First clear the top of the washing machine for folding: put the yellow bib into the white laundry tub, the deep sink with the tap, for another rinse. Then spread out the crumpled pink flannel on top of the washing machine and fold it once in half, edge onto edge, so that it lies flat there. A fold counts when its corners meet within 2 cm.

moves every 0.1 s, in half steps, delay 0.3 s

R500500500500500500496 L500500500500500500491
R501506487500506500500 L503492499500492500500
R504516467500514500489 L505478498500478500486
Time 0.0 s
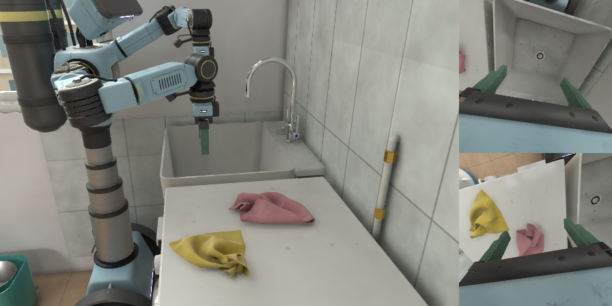C523 R480599485500600500488500599110e418556446 L474574581500600500487500599110e437523646

R509526442500524500500 L509468495500470500500
R510534425500534500492 L511464496500466500490
R511542413500540500500 L511464496500464500500
R515544404500544500492 L511464496500464500489
R514546401500546500500 L512462497500464500500
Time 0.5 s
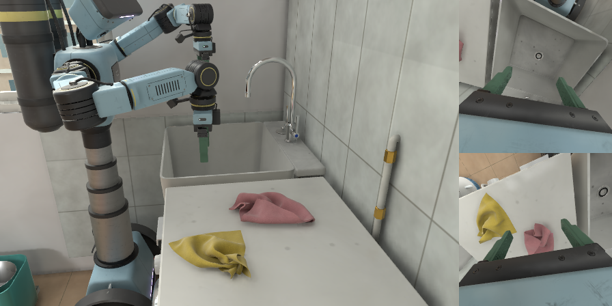C523 R481603476500600500502500600093e415557445 L475569580500600500470500595084e436521644

R514546401498544499494 L512462497500464500490
R514544405498542499500 L510464498500464500500
R512540415499538497496 L511464496500464500492
R511536428501534498500 L511466496500466500500
R508530438500528500497 L510468498500470500494
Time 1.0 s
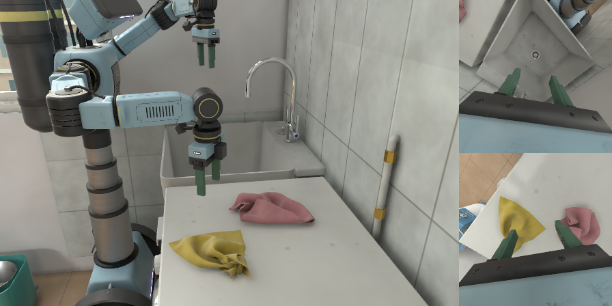C523 R485615450499600500542500591077e411560443 L478559580500600500439500579059e434516638

R507522451498522499500 L509472500500474500500
R506516463498516499500 L507476499500476500500
R504510477498510499500 L503484497500484500500
R502504490
R501502498500502500500
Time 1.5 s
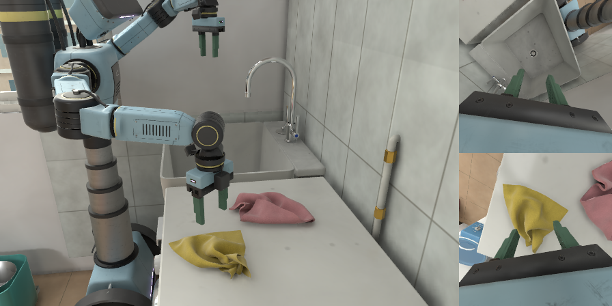C523 R487624432500600500566500576070e413562444 L481550579500600500419500558045e432514632

hold
hold
R500514500
R501538498
R502554496
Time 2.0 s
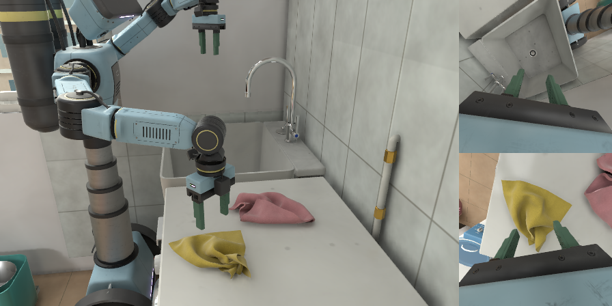C523 R487625430500600500568500573070e414562445 L481548579500600500416500554045e432513630

R501558498e511510505
R501556498e515508507
R501548498
R500540500
R500530500
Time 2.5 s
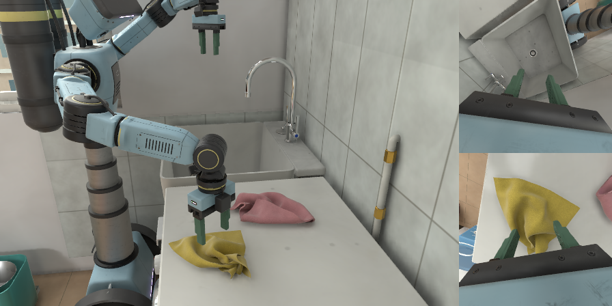C523 R487637430500600500568500573070e416564446 L481548579500600500416500554045e432513630

R498518499
hold
hold
hold
R502502501
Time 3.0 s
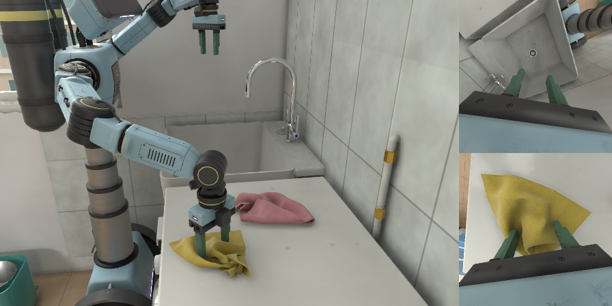C523 R487645429500600500568500573070e418567447 L481548579500600500416500554045e432513630

R502506501
R500510500
R500510500
R500510500
R500500500
hold
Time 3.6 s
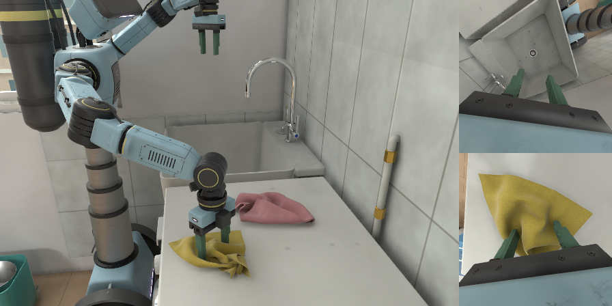C523 R487646429500600500568500573070e419567447 L481548579500600500416500554045e432513630

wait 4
R500500500500500500490
R500500500500500500490
R500500500500500500490
hold
hold
hold
R500500500500500500490
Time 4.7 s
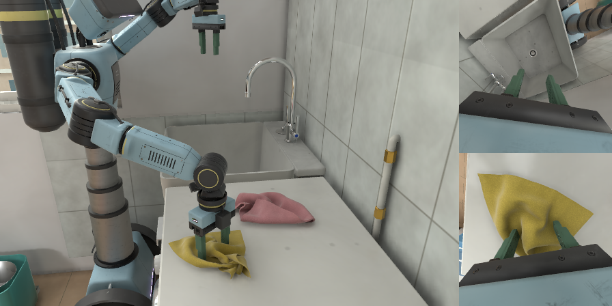C523 R487646429500600500568500573070e419568447 L481548579500600500416500554045e432513630

R500500500500500500490
R500500500500500500490
R500500500500500500490
R500500500500500500490
R500500500500500500490
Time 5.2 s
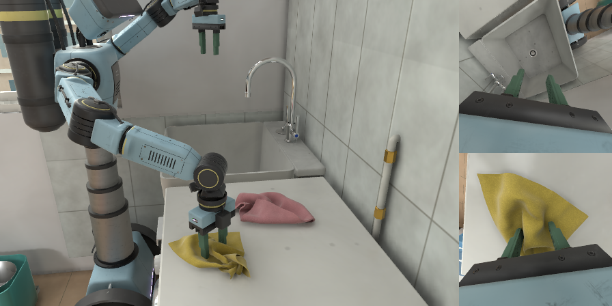C523 R487646429500600500568500573050e419568447 L481548579500600500416500554045e432513630

R500500500500500500490
R500500500500500500490
R500500500500500500490
R500500500500500500490
R500500500500500500491
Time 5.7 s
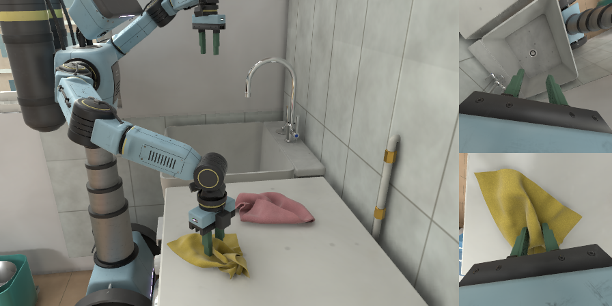C523 R487646429500600500568500573028e419568447 L481548579500600500416500554045e432513630

R500500500500500500495
hold
hold
hold
hold
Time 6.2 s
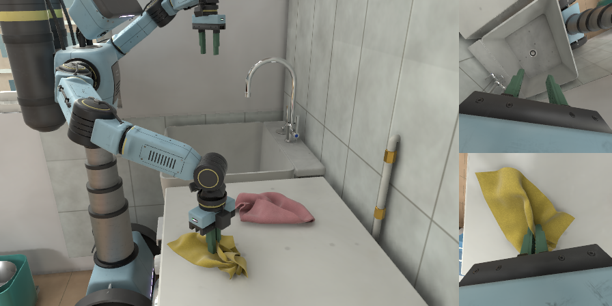C523 R487646429500600500568500573003e419568447 L481548579500600500416500554045e432513630

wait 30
R498478504
R498452505
R496428509
R495414515
R489406528
R482404545500502500500
R475412559500506500500
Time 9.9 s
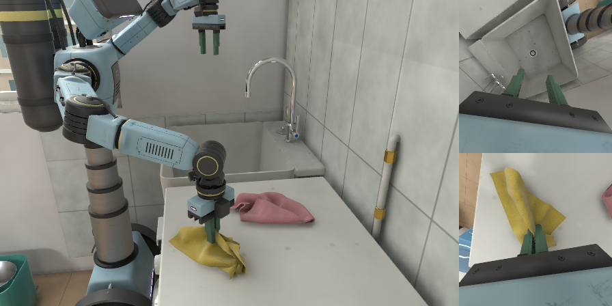C523 R487637431500600500568500573003e416564445 L481548579500600500416500554045e432513630

R473422569502508501500
R474434567501506503500
R476440562501506503500
R480450554
R482458545502504501500
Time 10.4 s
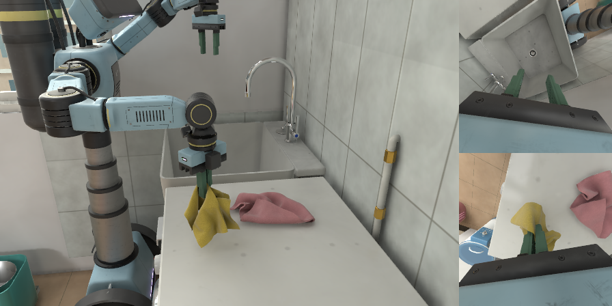C523 R482612444501600500571500571003e407559442 L481548579500600500416500554045e432513630

R486468535
R490476526500502500500
R496488514
hold
R500500500
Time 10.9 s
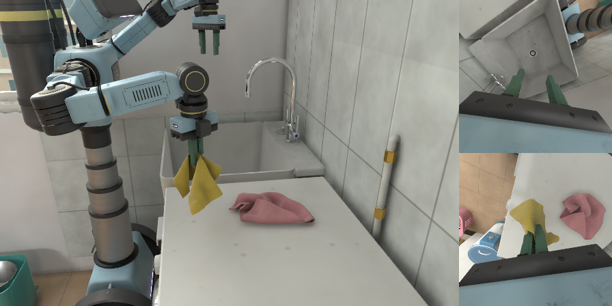C523 R476599457500600500573500568003e405558441 L481548579500600500416500554045e432513630

R500500500502500501500
hold
hold
hold
hold
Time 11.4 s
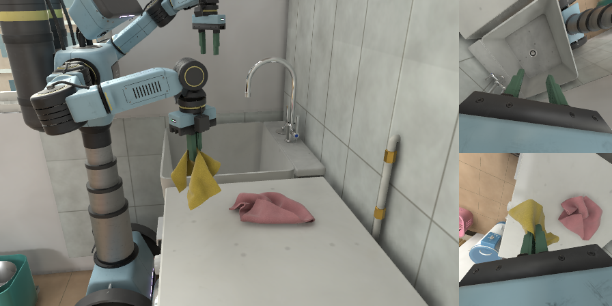C523 R476598459500600500574500568003e405558441 L481548579500600500416500554045e432513630

hold
hold
hold
hold
hold
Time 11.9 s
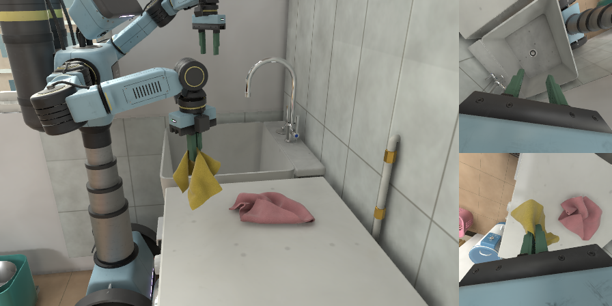C523 R476598459500600500574500568003e405558441 L481548579500600500416500554045e432513630

hold
hold
hold
hold
hold
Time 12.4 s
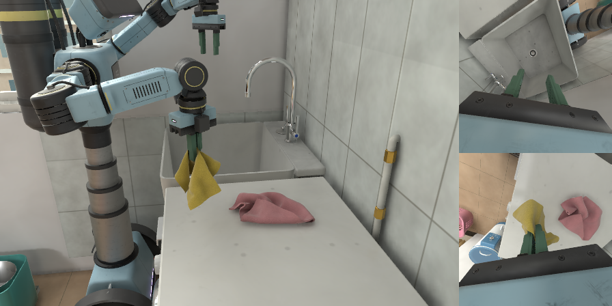C523 R476598459500600500574500568003e405558441 L481548579500600500416500554045e432513630

hold
hold
hold
hold
hold
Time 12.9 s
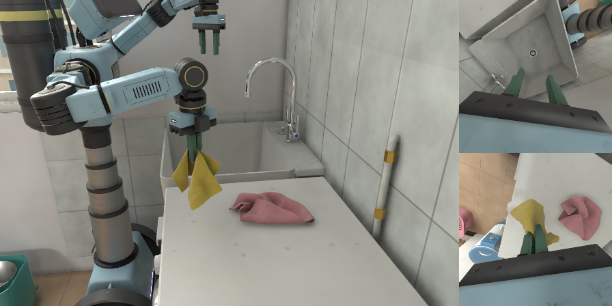C523 R476598459500600500574500568003e405558441 L481548579500600500416500554045e432513630

hold
hold
hold
hold
hold
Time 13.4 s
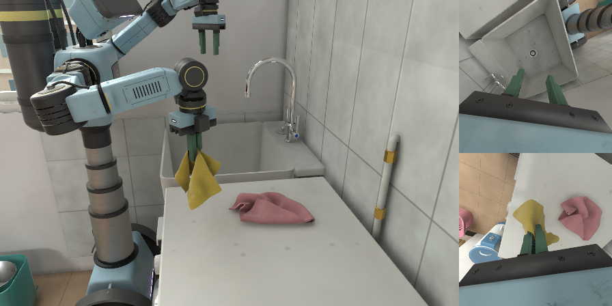C523 R476598459500600500574500568003e405558441 L481548579500600500416500554045e432513630

hold
hold
hold
hold
hold
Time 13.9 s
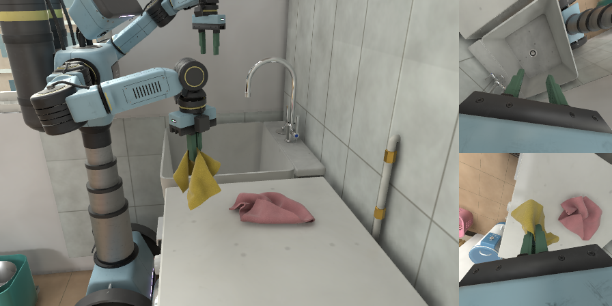C523 R476598459500600500574500568003e405558441 L481548579500600500416500554045e432513630

hold
hold
hold
hold
hold
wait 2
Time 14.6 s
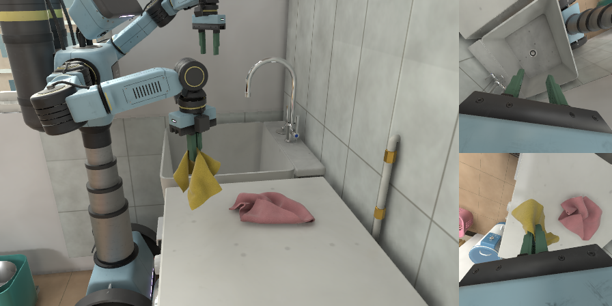C523 R476598459500600500574500568003e405558441 L481548579500600500416500554045e432513630

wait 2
R497500525500502500500
R492500551
R488502576500502500500
R486502595500502500500
R482502606500502500500e531492514
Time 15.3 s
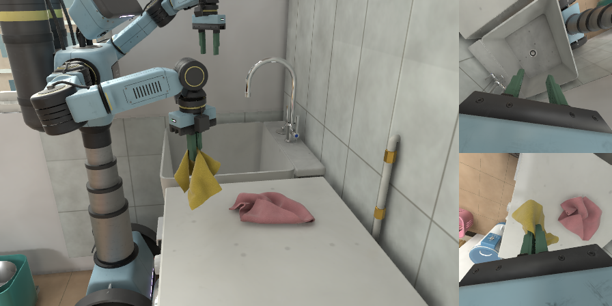C523 R476598460500600500574500567003e405558441 L481548579500600500416500554045e432513630

R482502613500504500500e539490516
R482502613e549492522
R483504615502504501500e557494528
R483502615e563490535
R481500614502502501500e570490545
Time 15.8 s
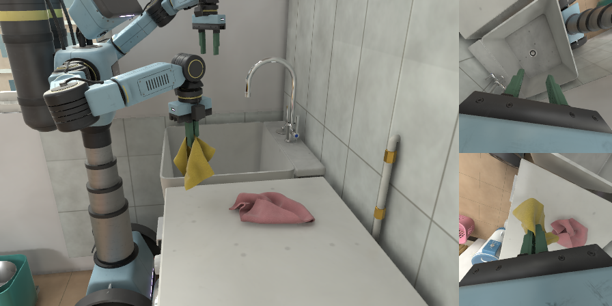C523 R472598484501600500575500566003e412556444 L481548579500600500416500554045e432513630

R480502616502504501500e573488553
R483504615
R484512613500504500500
R483528609
R486554595502502501500
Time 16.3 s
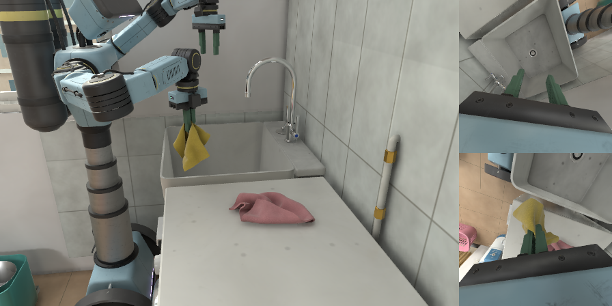C523 R467599516500600500577500563003e431554455 L481548579500600500416500554045e432513630

R489578576502502501500
R494598552e531538543
R497610531
R500612520
R501616518
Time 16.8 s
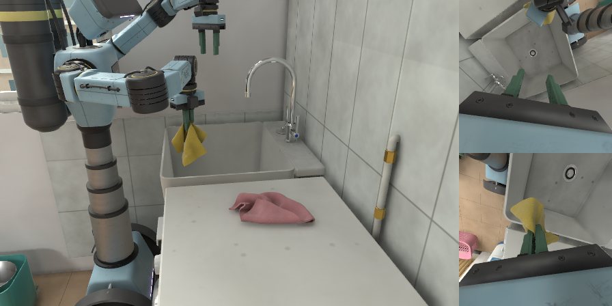C523 R463610547500600500579500561003e448557474 L481548579500600500416500554045e432513630

R501616516
R500616515
R500614515
R500614513
R500616513
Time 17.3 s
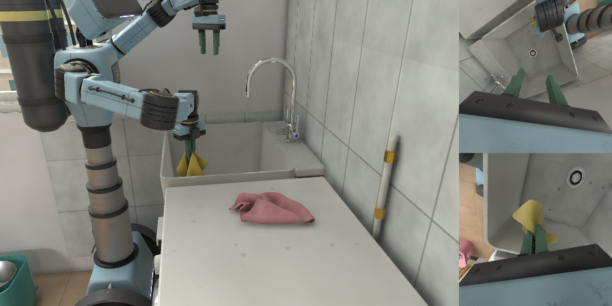C523 R462641554500600500579501561003e452572481 L481548579500600500416500554045e432513630

R500614515e494556537
R500604515e492550536
R501594512e490548533
R500582509e489542528
R500568509
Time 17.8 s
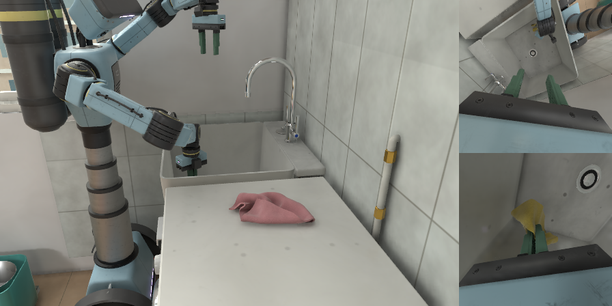C523 R462673558500600500579501561003e451589491 L481548579500600500416500554045e432513630

R501550507
R500536504
R501520503
hold
R500500500
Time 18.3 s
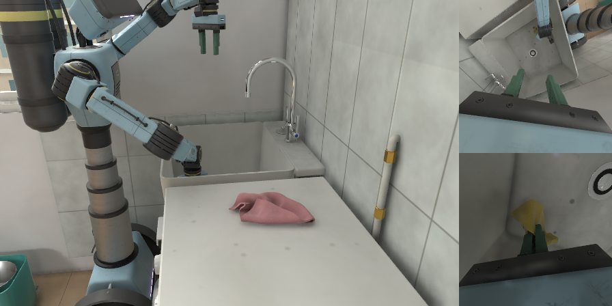C523 R462694561500600500579500561003e448600499 L481548579500600500416500554045e432513630

R500500500502502501500
R500500500
R500500500500500500500
R500498500500500500540
R500498500500500500540
